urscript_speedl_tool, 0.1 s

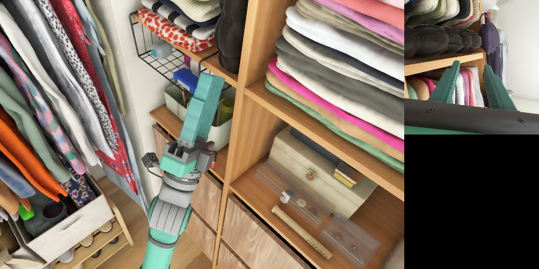R 22 329 406, 29 -79 54, -39 -61 -69, 45. Camera 797, 1 76 65, 100 -1 0

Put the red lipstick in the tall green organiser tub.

speedl(in_tool([0.139, -0.200, -0.071, 1.04, 0.59, -0.69]), a=5)
rq_move(165)
